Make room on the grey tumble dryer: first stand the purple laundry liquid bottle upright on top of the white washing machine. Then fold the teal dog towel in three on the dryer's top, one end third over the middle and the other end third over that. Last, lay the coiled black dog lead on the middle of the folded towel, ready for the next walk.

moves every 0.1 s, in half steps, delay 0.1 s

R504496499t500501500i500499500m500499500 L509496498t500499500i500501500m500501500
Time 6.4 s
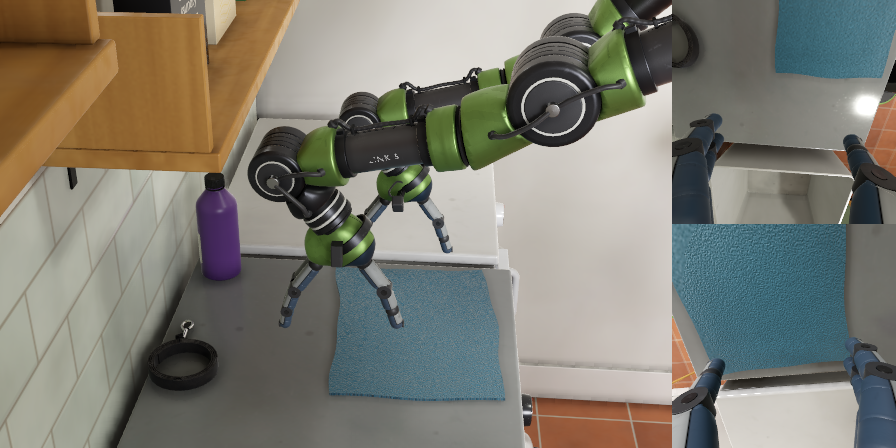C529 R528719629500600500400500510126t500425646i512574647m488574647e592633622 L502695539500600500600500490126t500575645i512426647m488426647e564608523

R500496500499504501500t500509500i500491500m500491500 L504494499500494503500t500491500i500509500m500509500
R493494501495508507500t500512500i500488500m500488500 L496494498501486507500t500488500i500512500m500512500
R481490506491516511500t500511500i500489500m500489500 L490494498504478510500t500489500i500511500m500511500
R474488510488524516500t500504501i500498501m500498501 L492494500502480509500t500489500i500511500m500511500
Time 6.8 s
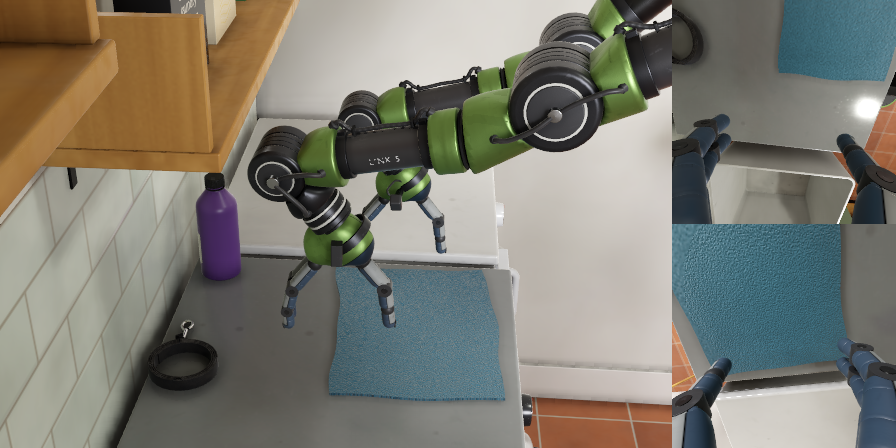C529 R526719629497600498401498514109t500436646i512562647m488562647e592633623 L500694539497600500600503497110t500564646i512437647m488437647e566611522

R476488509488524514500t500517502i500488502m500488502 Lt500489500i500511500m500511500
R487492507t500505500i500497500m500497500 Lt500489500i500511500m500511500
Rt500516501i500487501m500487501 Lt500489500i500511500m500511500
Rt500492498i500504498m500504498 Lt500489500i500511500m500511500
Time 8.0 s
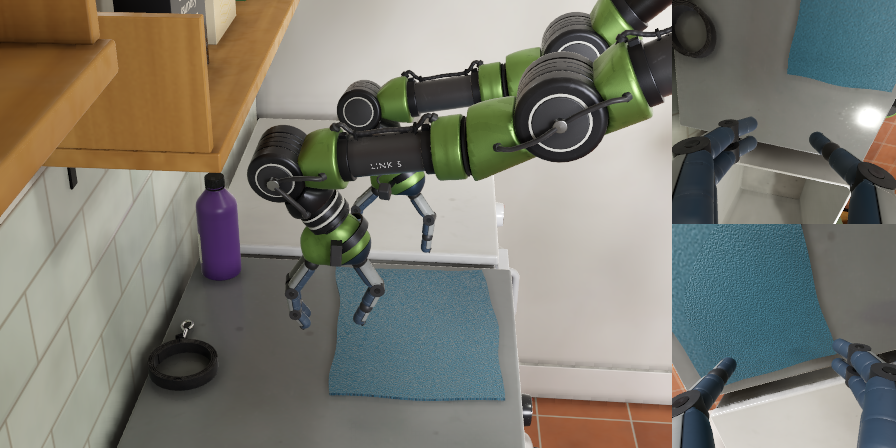C529 R523717630491599493403493524105t500438646i512560647m488560647e593634625 L499694539495600501600505502058t500538645i512463646m488463646e566612522

hold
hold
R497494503497506506500 L502504493501492504500
R488492505493512510500 L498512489503482506500
R476488509489522515500 L491522481502472509500
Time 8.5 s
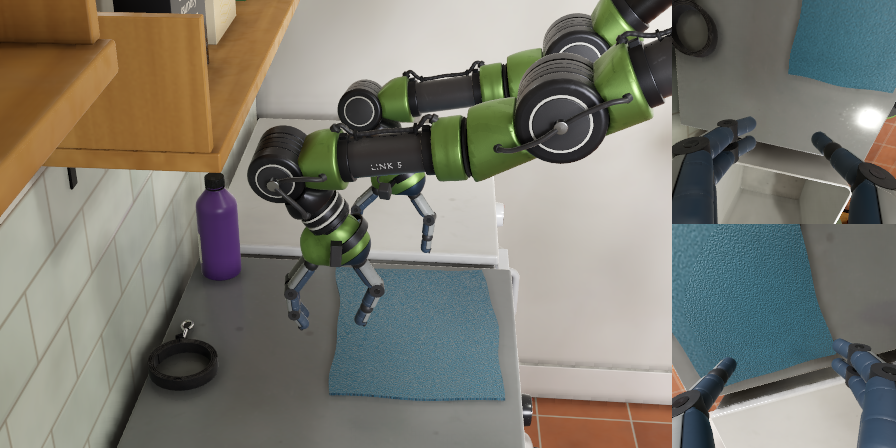C529 R522717630488599492404491527105t500438646i512560647m488560647e594635626 L499695538494600501600506506060t500539645i512462646m488462646e567613521

R468486510485528519500 L487526480504464510500
R461484511482534522500 L488526478505460512500
R458484514481536523500 L497526479505458512500
R457484512481536523500 L508520479507456510500
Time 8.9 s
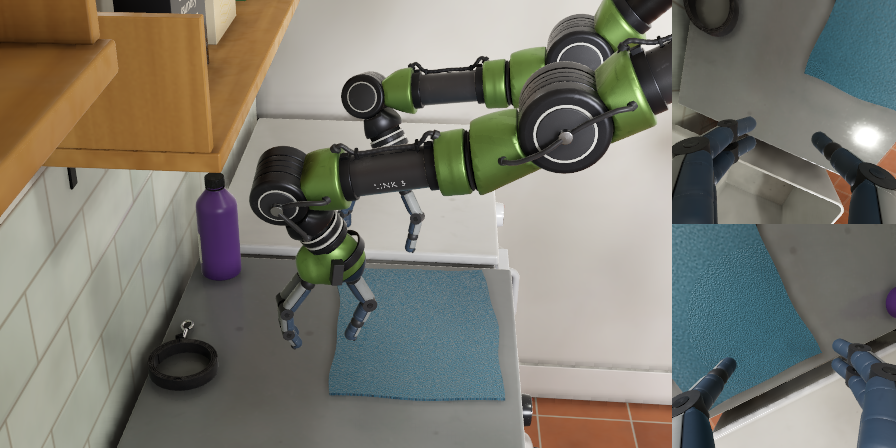C529 R515715632475596486412484545105t500438646i512560647m488560647e596636629 L496700535488599501595511528060t500539645i512462646m488462646e568617517

R460484512481536523500 L518516481508456509500
R460484512482538525500 L525510480511456506500
R460484512482538525500 L531508480513458505500
R458484511480536526500 L533506480513458505500
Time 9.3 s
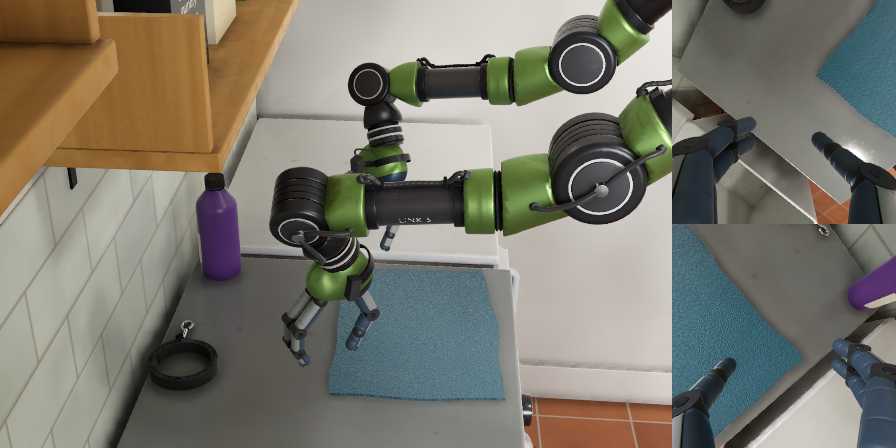C529 R507712634459589483428479566105t500438646i512560647m488560647e599637632 L499703532483599503584513553060t500539645i512462646m488462646e579631512

R457484512479536525500 L533508480513458505500
R457486512481536523500 L533508483513458505500
R457484512481536523500 L533508483513456505500
R457484512482538525500 L533506483513456505500
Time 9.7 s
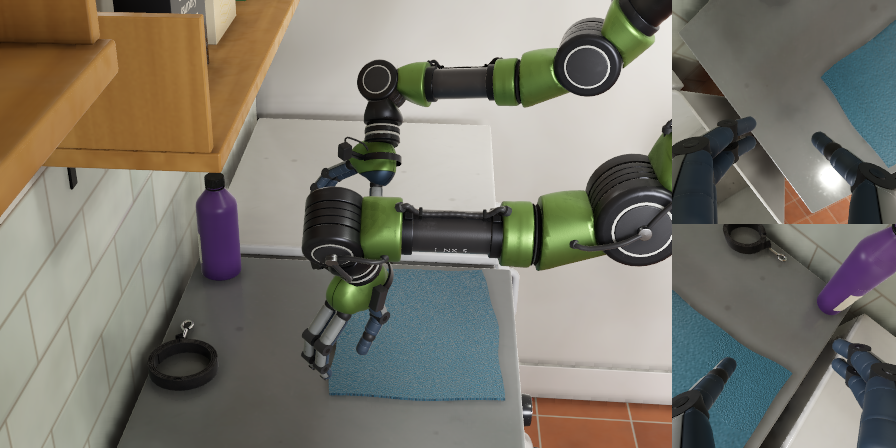C529 R499710636443581484446479582105t500438646i512560647m488560647e601639634 L504704529480598505568510573060t500539645i512462646m488462646e590641509

R457484509480538526500 L533506483513458505500
R457484509482538525500 L532506482513458505500
R457486509482536525500 L532508482511458503500
R457486509482536525500 L532508482511456503500
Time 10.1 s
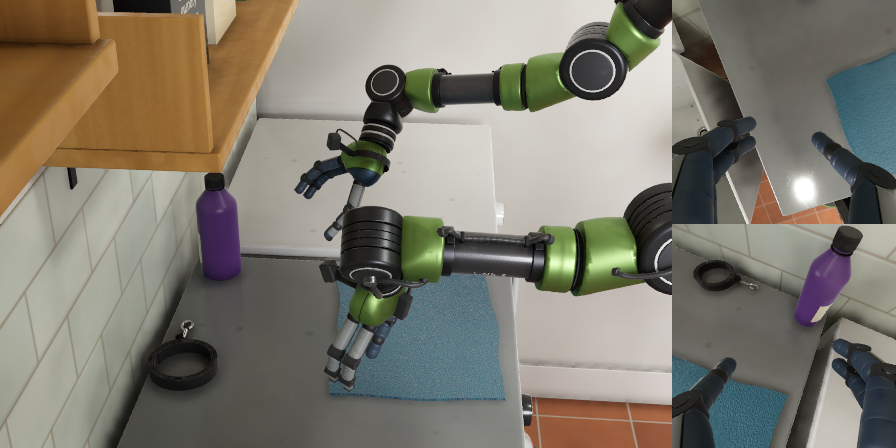C529 R490707638429570490469483594105t500438646i512560647m488560647e603641634 L509706526476597506546506588060t500539645i512462646m488462646e601648506

R457486509482536525500 L532508482511458503500
R457486509481536523500 L533506483513458505500
R457484509481536523500 L533506483513458505500
R459484508482534525500 L533506483513456505500
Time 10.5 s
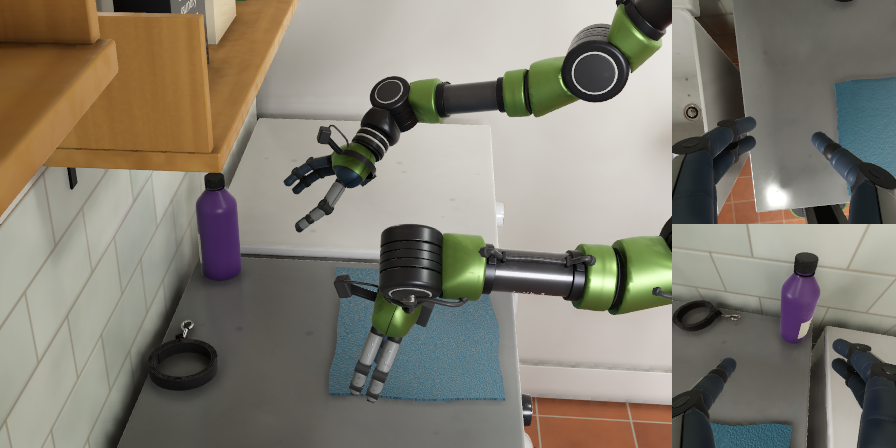C529 R482705641419559499492491599105t500438646i512560647m488560647e603641633 L514707523472596506522500598060t500539645i512462646m488462646e613654505

R464486508485532522500 L530508483513456505500
R474490507488524516500 L530508483513458505500
R483492505491516511500 L530508483510458505500
L529506484510460505500
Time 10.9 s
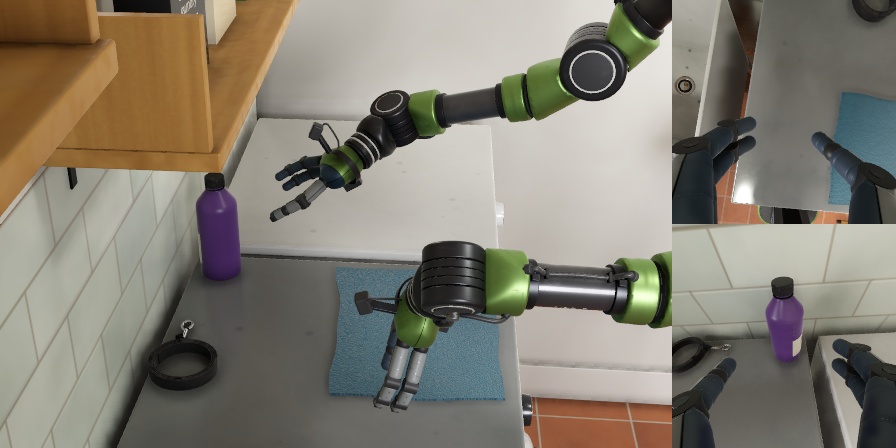C529 R476703642414550507508499600105t500438646i512560647m488560647e602640632 L519708520469595505497493600060t500539645i512462646m488462646e624657504

L528506486508464503500
R503496500501502501500 L522504488508472503500
L514504492506482503500
L507500496503490503500
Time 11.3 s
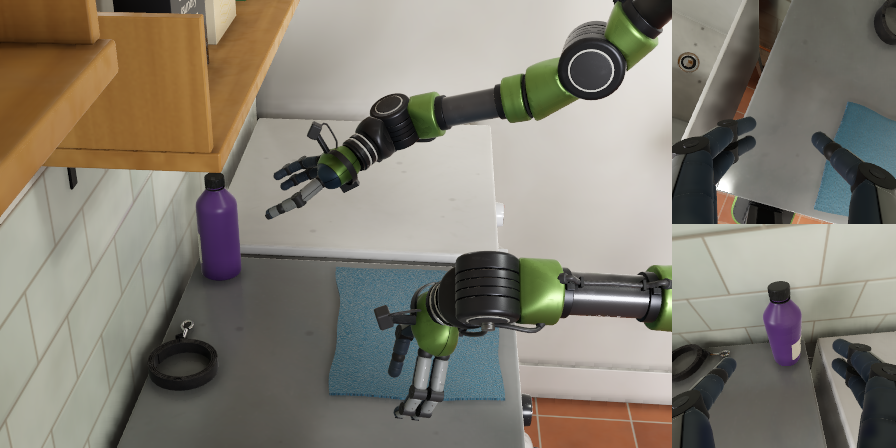C529 R476703642414549509510500599105t500438646i512560647m488560647e602640632 L523709518466594504479488597060t500539645i512462646m488462646e632659505

L504500499
hold
hold
hold
hold
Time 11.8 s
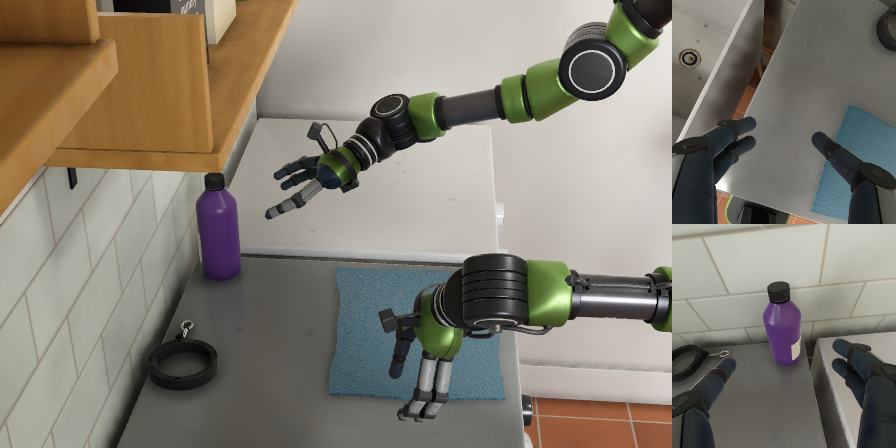C529 R476703642414549509510500599105t500438646i512560647m488560647e602640632 L523710518465594504477488597060t500539645i512462646m488462646e633659505

L504498499
hold
L504498499
hold
L503498500
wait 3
R501496499e497502500
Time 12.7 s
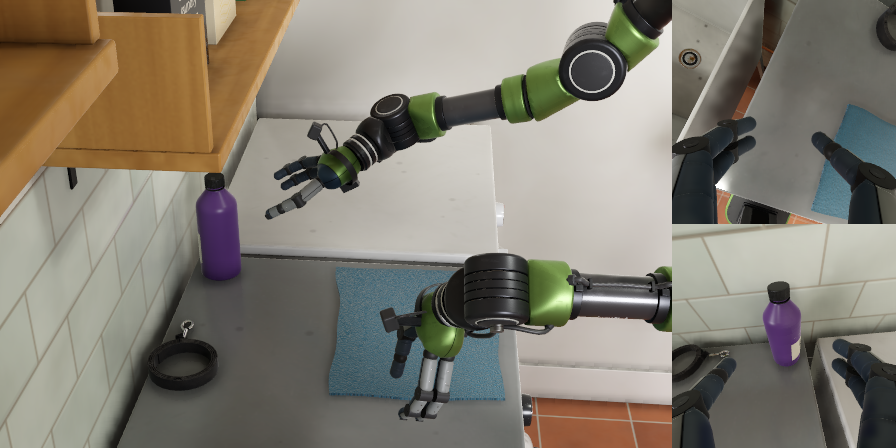C529 R476703642414549509510500599105t500438646i512560647m488560647e602640632 L523709518465594504477488597060t500539645i512462646m488462646e633659505

Re500510500
Re504518499 L501496499e494514500
Re506524497 Le494518500
Re507528499 Le494522500
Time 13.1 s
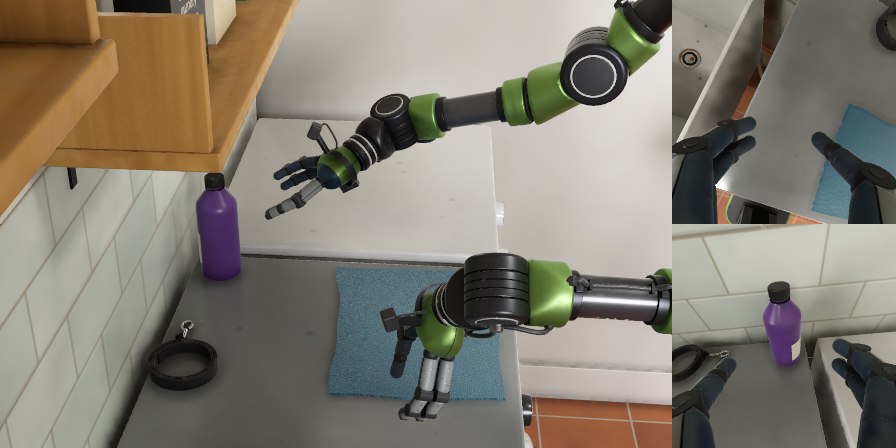C529 R476703642414550509510500600105t500438646i512560647m488560647e603643632 L523709518465594504477488597060t500539645i512462646m488462646e633661505

Re509534498 Le494526500
Re509538498 Le494530500
Re510542496 Le492534500
Re509546498 Le492536500
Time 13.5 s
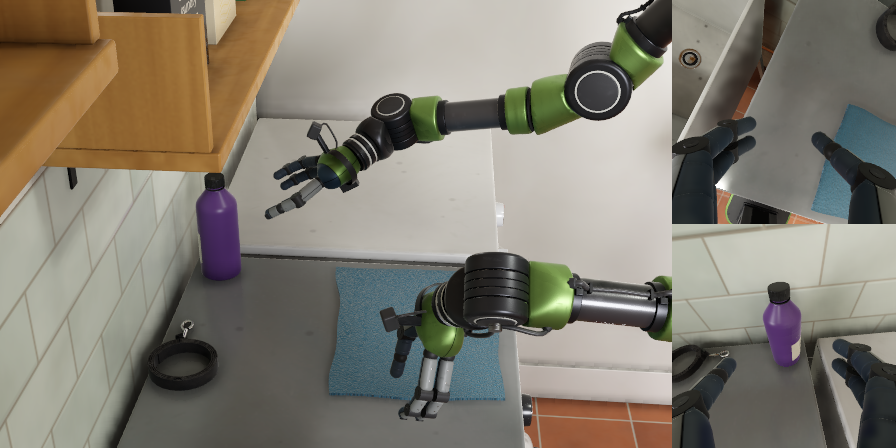C529 R476703642414550509510500599105t500438646i512560647m488560647e605650631 L523709518465594504477488597060t500539645i512462646m488462646e633666505

Re509548498 Le489540500
Re509550498 Le489542500
Re507552499 Le487546498
Re506554497 Le486548499
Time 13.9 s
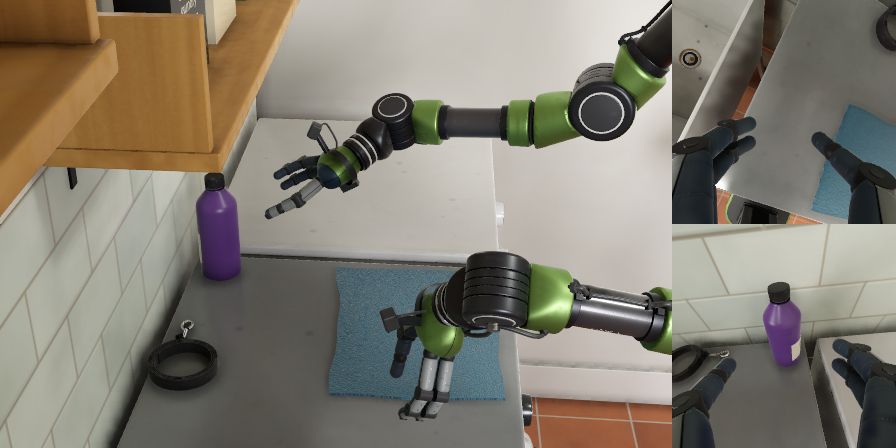C529 R476703642414550509510500600105t500438646i512560647m488560647e607659630 L523709518465594503477488597060t500539645i512462646m488462646e632673505

Re504554499 Le485550498
R501496499e503554500 Le483550499
Re500554500 L503498500e482550498
Re500554500 Le480550499
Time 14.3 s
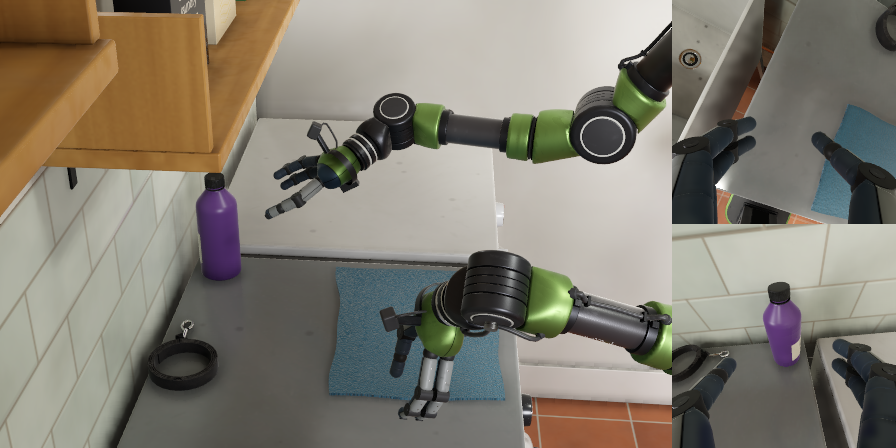C529 R476702642414549509510500599105t500438646i512560647m488560647e608668630 L523709518465594504477488597060t500539645i512462646m488462646e630682504

Re499552501 Le477550499
Re497552500 Le477548499
Re496550501 Le476548498
Re494548503 Le475548499
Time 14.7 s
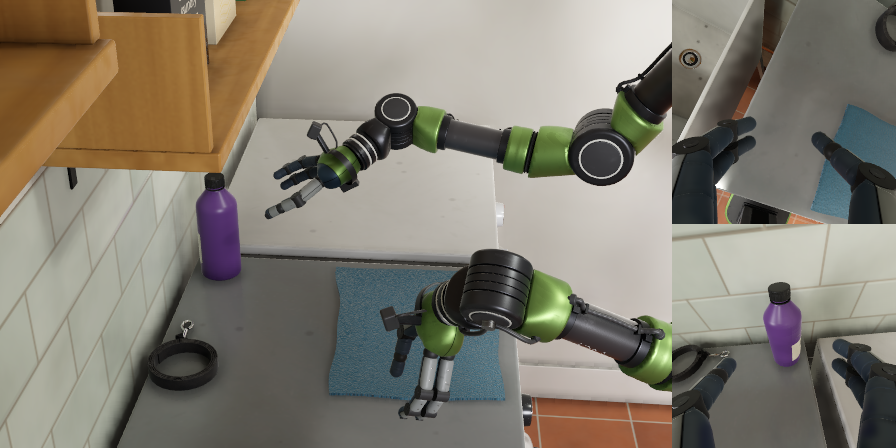C529 R476702642414550509510500599105t500438646i512560647m488560647e609678630 L523709518465594504477488597060t500539645i512462646m488462646e627691504

Re494548503 Le473546497
Re491546502 Le472546499
Re491546502 Le472546499
R503498500e490546504 Le470544497
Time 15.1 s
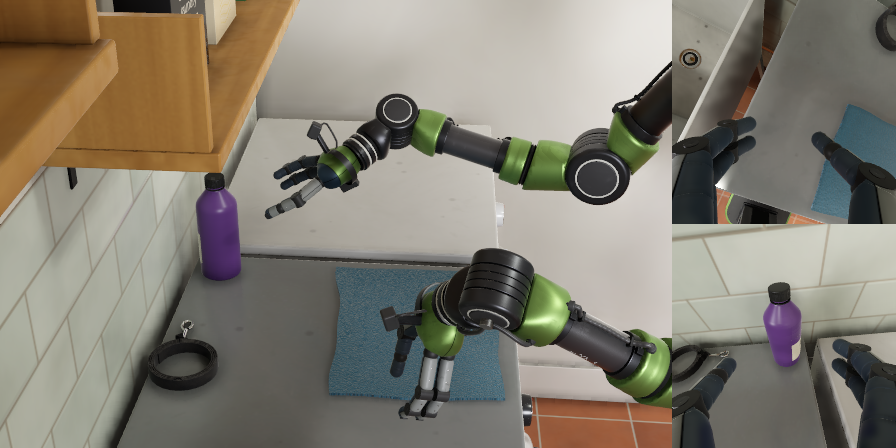C529 R476702642414550509510500600105t500438646i512560647m488560647e608686630 L523709518465594504477488597060t500539645i512462646m488462646e623699504

Re490544504 Le469544499
Re487544504 Le469542499
Re487542504 Le468542497
Re487542504 Le466542499
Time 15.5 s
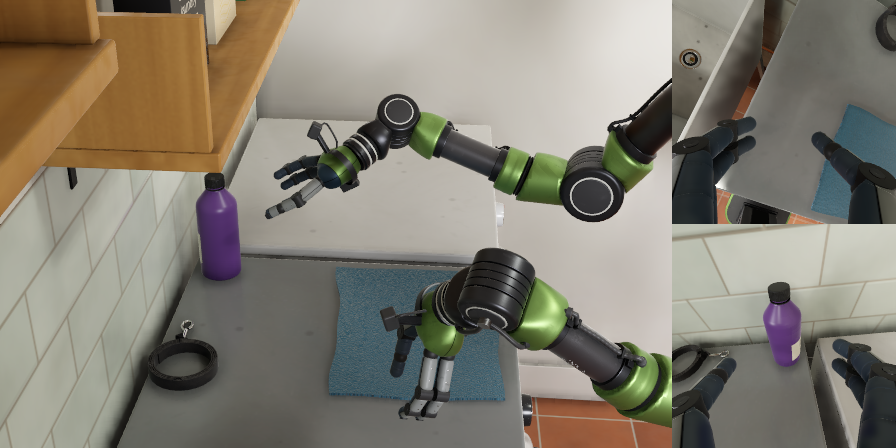C529 R476702642414549509510500599105t500438646i512560647m488560647e606694631 L523709518465594503477488597060t500539645i512462646m488462646e619707504

Re486542505 Le466540499
Re487538504 Le468536497
R501498499e487530504 L503500500e472530499
Re489524502 Le476524498
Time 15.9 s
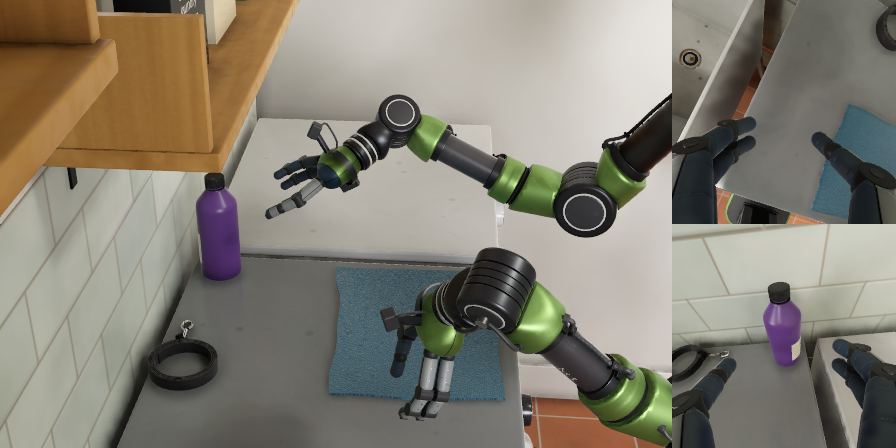C529 R476702642414549509510500599105t500438646i512560647m488560647e605701631 L523709518465594503477488597060t500539645i512462646m488462646e614713503

Re490520504 Le480520499
R503500500e491518502 Le483516499
Re493514501 L500500500
hold
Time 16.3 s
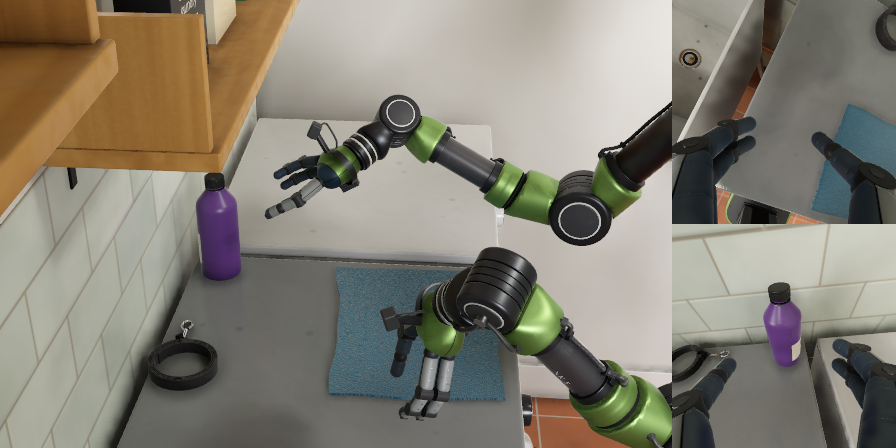C529 R476702642414549509510500600105t500438646i512560647m488560647e603705632 L523709518465594504477488597060t500539645i512462646m488462646e611717503

L501502499
hold
hold
L503500500
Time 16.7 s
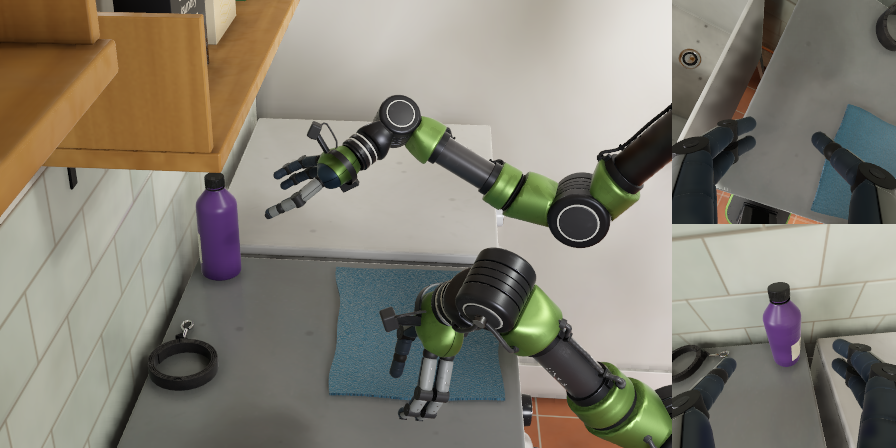C529 R476702642414549509510500600105t500438646i512560647m488560647e603705632 L523709518465594504477488597060t500539645i512462646m488462646e611717503

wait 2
R484512501t500505500i500495500m500495500
R464524503
R446534503i500495500m500495500
R439538504t500505500i500496500m500496500
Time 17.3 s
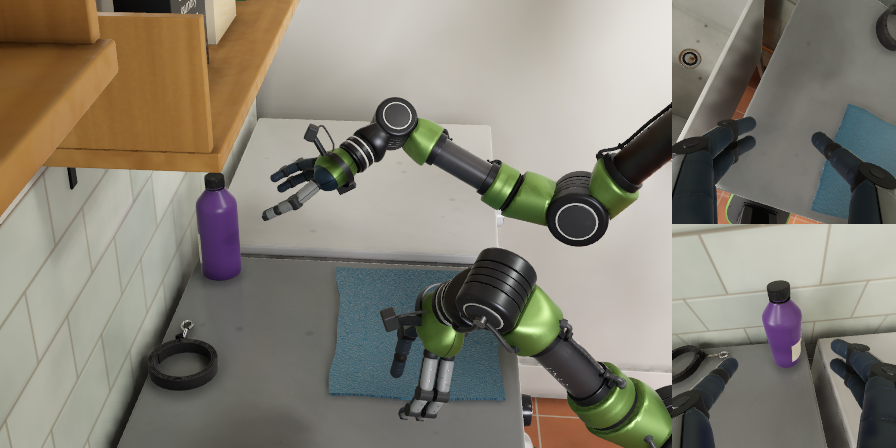C529 R472705643414549509510500600097t500442646i512556646m488556646e600703632 L523709518465594504477488597060t500539645i512462646m488462646e611717503

R439538504t500508501i500494501m500494501
R439538504t500503500i500498500m500498500
R440538506499500499500t500507500i500494500m500494500
R440538506t500498500i500501500m500501500
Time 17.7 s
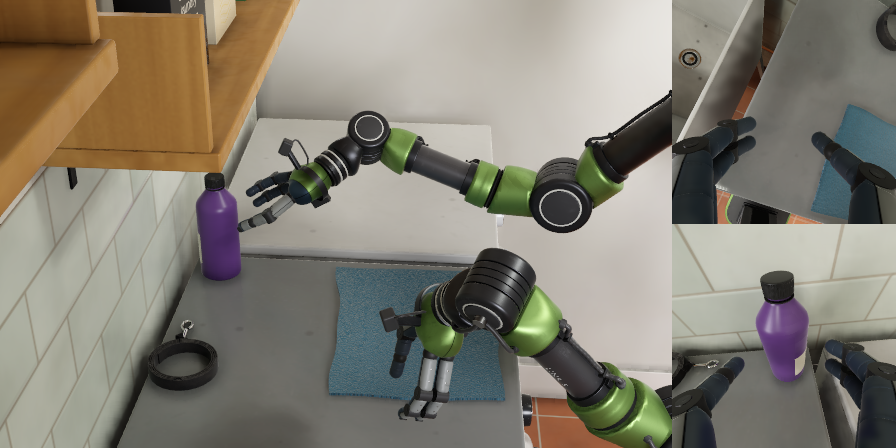C529 R461712643414550509510500600087t500448646i512552647m488552647e592695633 L523709518465594504477488597060t500539645i512462646m488462646e611717503

R445534505t500498500
R453530502
R472518502
hold
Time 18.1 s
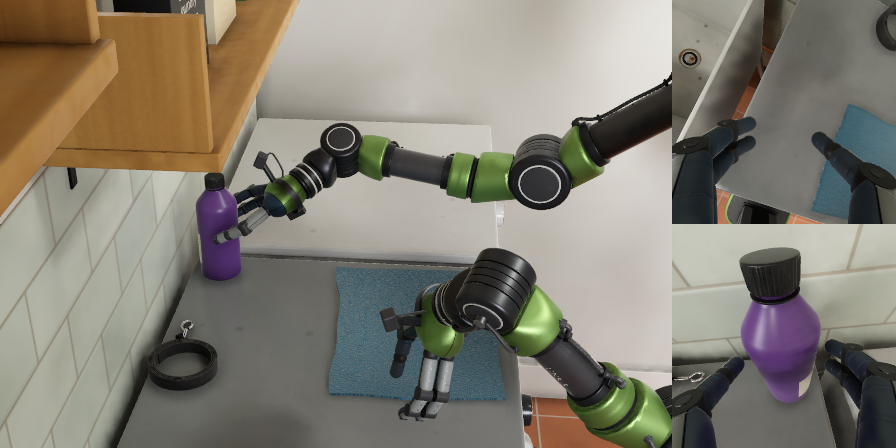C529 R451718644414550508510501600089t500447646i512553647m488553647e584685635 L523709518465594504477488597060t500539645i512462646m488462646e611717503

hold
hold
hold
Rt500503500i500497500m500497500
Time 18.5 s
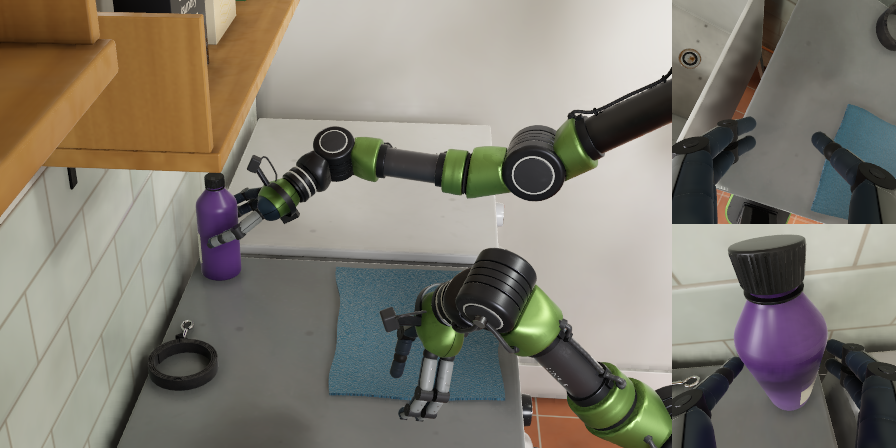C529 R450719644414550508510500600089t500446646i512553647m488553647e583685635 L523709518465594504477488597060t500539645i512462646m488462646e611717503

Rt500511500i500489500m500489500
hold
Rt500511500i500489500m500489500
Rt500511500i500488500m500488500
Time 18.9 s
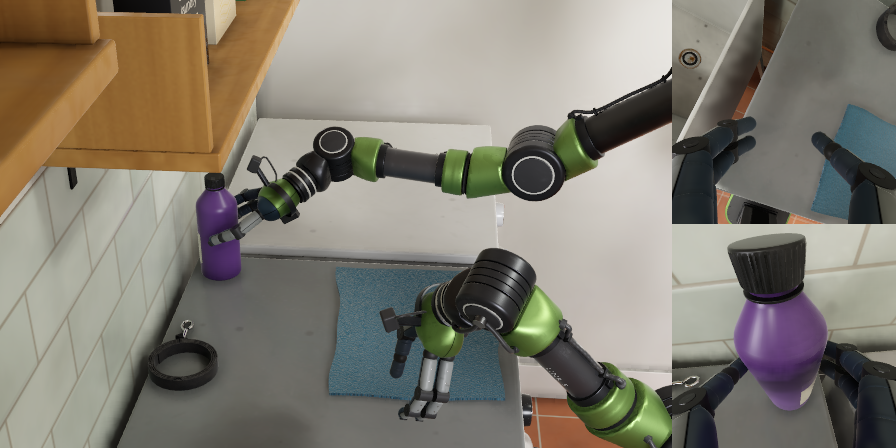C529 R450719645414550508510500600069t500457646i512543647m488543647e583685635 L523709518465594504477488597060t500539645i512462646m488462646e611717503

Rt500500499i500500499m500500499
Rt500512498i500491499m500492499
Rt500525494i500481497m500482497
Rt500535490i500473495m500474495
Rt500533491
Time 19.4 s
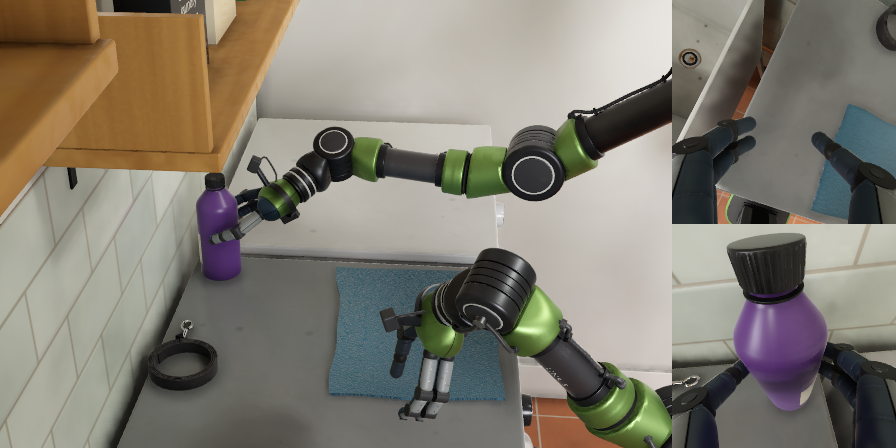C529 R450719644414550508510500600064t500460645i512541647m488541646e583685635 L523709518465594504477488597060t500539645i512462646m488462646e611717503

Rt500534490i500470494m500471494
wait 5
R503496500
hold
hold
R504470504
R509444510
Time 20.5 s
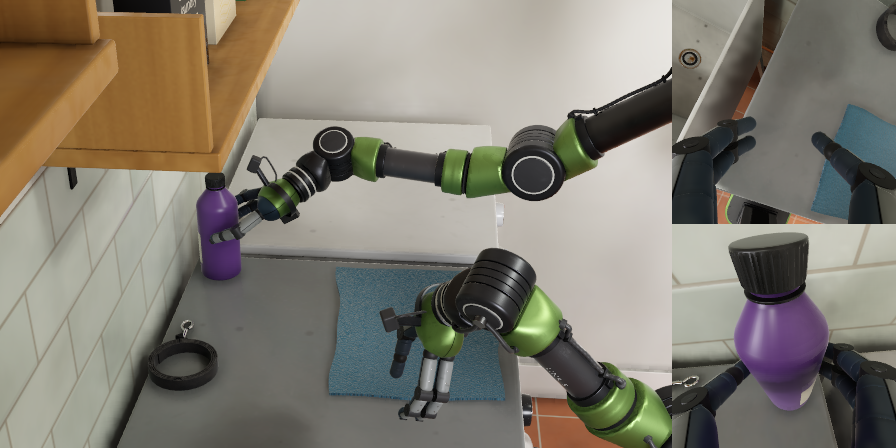C529 R450719645414550508510500600063t500461645i512541647m488540646e583685635 L523709518465594504477488597060t500539645i512462646m488462646e611717503

R524430538501506501500
R542438567500512500500
R558458596500518500500
R565476609500520500500
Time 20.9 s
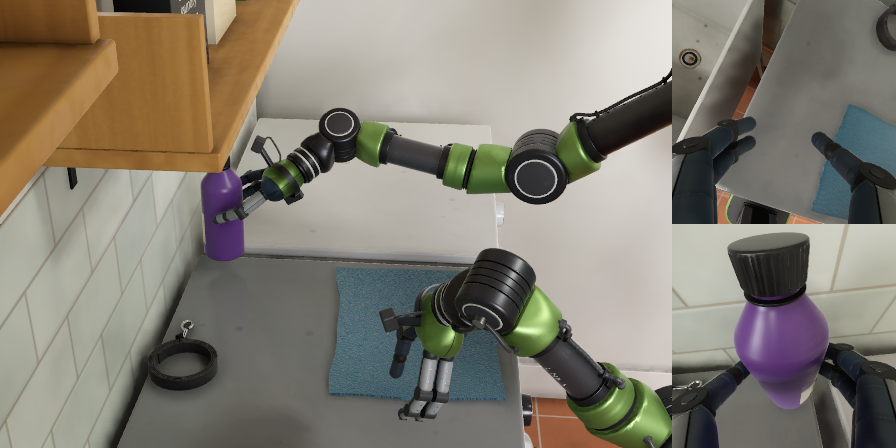C529 R454709652414550512514500599063t500461645i512541647m488540646e588689638 L523709518465594504477488597060t500539645i512462646m488462646e611717503

R566492613501520501500
R566496613501520501500
R566498613500520500500
R566496613500520500500
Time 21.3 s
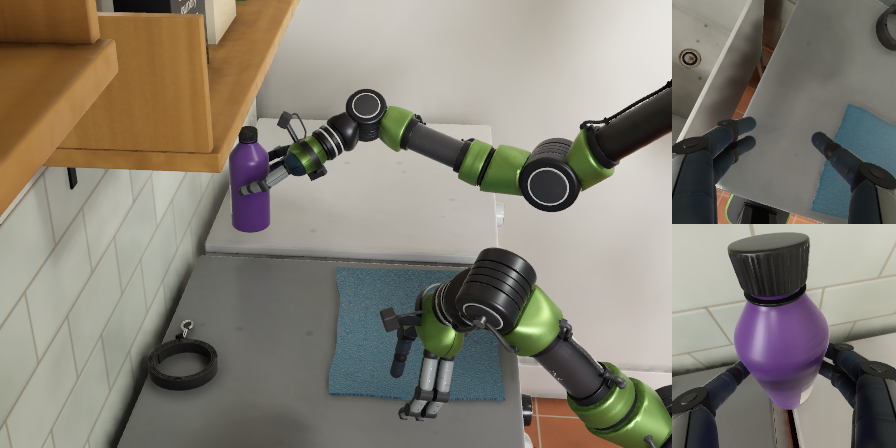C529 R465708672416550522526500597063t500461645i512541647m488540646e596695643 L523709518465594504477488597060t500539645i512462646m488462646e611717503

R562498606500518500500
R557502597500516500500
R549512580500514500500
R540524564501512501500
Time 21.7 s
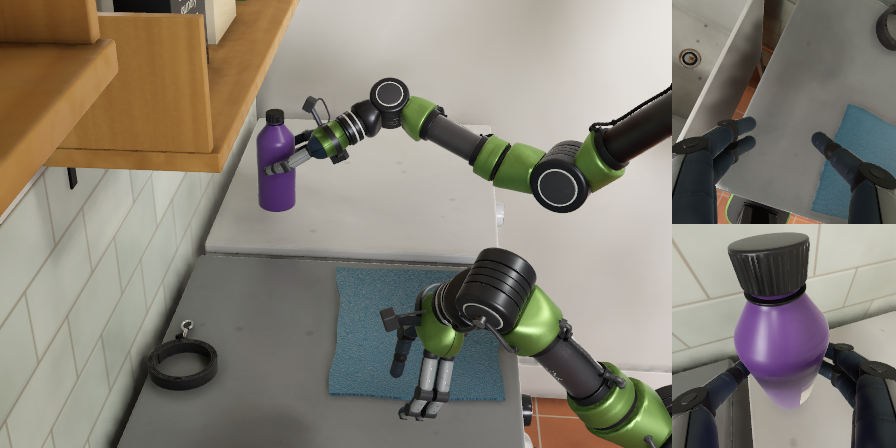C529 R475708691419551530536500593063t500461645i512541647m488540646e601698648 L523709518465594504477488597060t500539645i512462646m488462646e611717503

R527538541501508501500
R516546523
R508534509
R504516502500502500500
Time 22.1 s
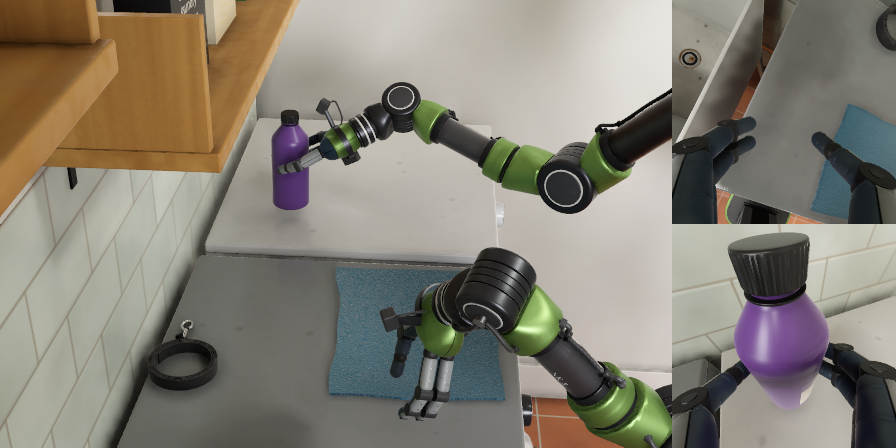C529 R479715698420550534540500592063t500461645i512541647m488540646e604699649 L523709518465594503477488597060t500539645i512462646m488462646e611717503

hold
R503496497
hold
hold
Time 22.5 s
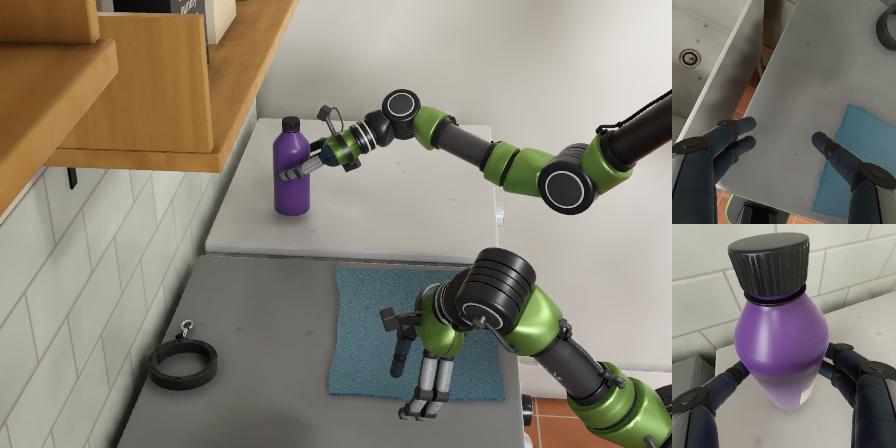C529 R480717698421550535540500592063t500461645i512541647m488540646e604700649 L523709518465594503477488597060t500539645i512462646m488462646e611717503

R503500497
R503504497
R503508497
R503510497
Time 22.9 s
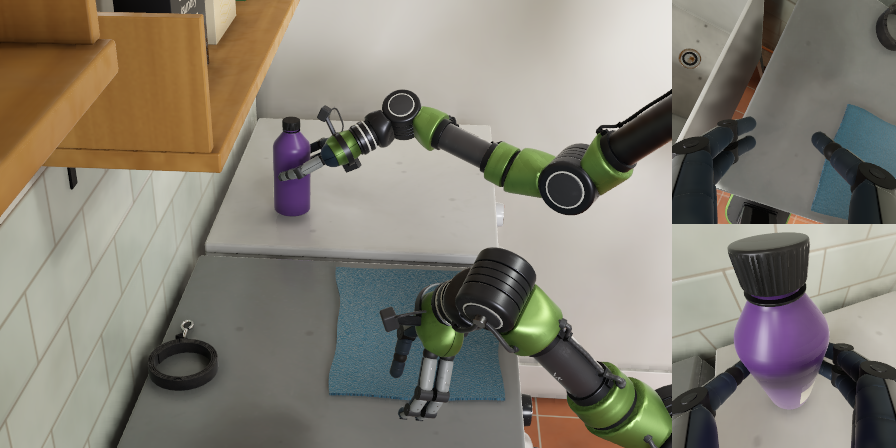C529 R480717698421550535540500592063t500461645i512541647m488540646e604700649 L523709518465594503477488597060t500539645i512462646m488462646e611717503

R503510497
R503510497
R503508497
R503496497
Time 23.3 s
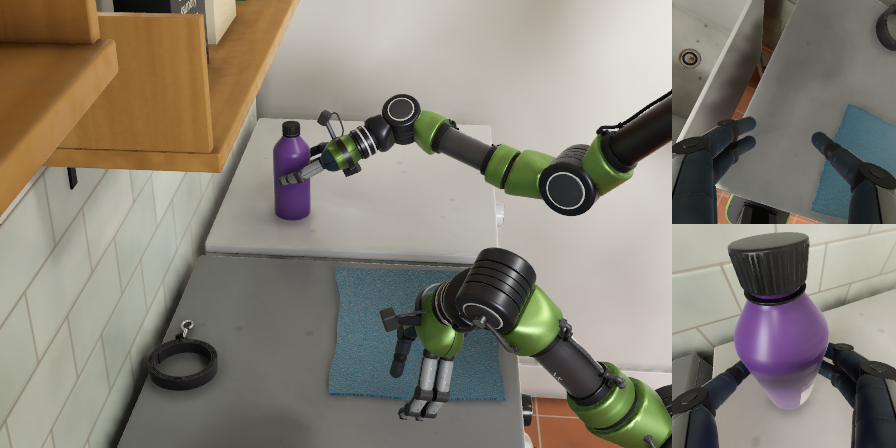C529 R480719698421550535540500592063t500461645i512541647m488540646e604700649 L523709518465594503477488597060t500539645i512462646m488462646e611717503

hold
hold
hold
hold
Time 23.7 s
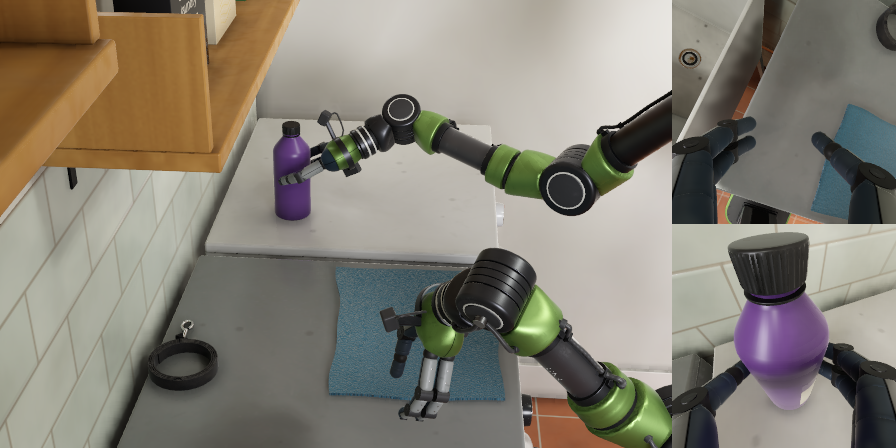C529 R480719698421550535540500592063t500461645i512541647m488540646e604700649 L523709518465594503477488597060t500539645i512462646m488462646e611717503

hold
Rt500531492i500473494m500474494
Rt500514498i500488499m500488499
Rt500499500i500501500m500501500
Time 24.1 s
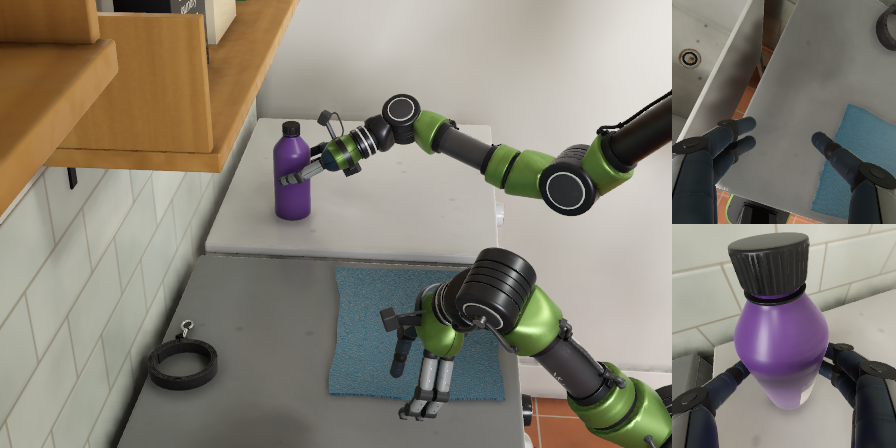C529 R480719698421550535540500592063t500461645i512541647m488540646e604700649 L523709518465594503477488597060t500539645i512462646m488462646e611717503

Rt500498500i500502500m500502500
Rt500498500i500503500m500503500
Rt500497500i500503500m500504500
R503498500t500490500i500509500m500509500
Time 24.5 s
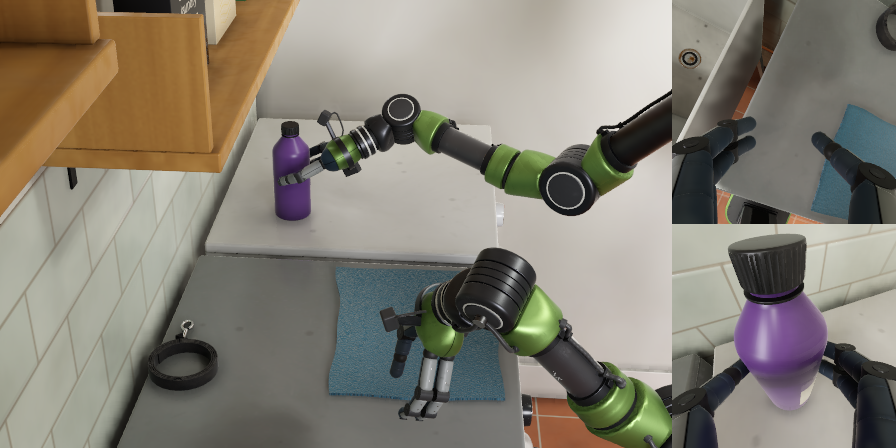C529 R480719698421550535540500592069t500458645i512544647m488543646e604700649 L523709518465594503477488597060t500539645i512462646m488462646e611717503

Rt500485500i500512500m500512500
Rt500488501i500510500
Ri500505500
hold
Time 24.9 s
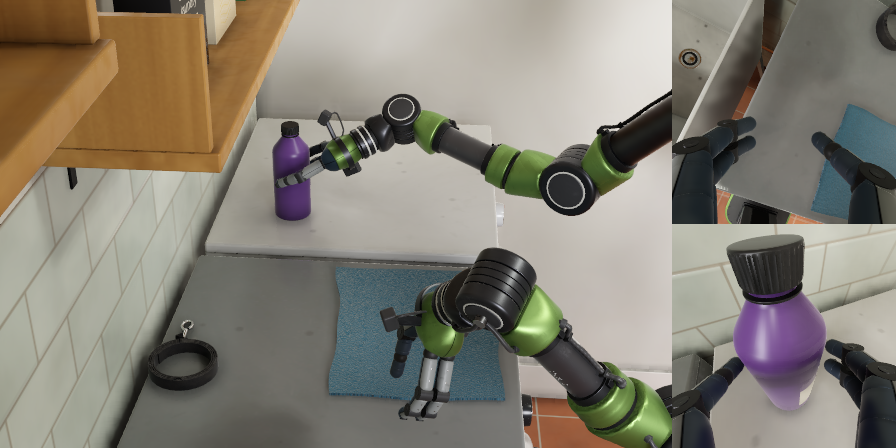C529 R480719698421550535540500592093t500444645i512555647m488554647e604700649 L523709518465594503477488597060t500539645i512462646m488462646e611717503

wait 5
R502498496
hold
hold
R501498499
hold
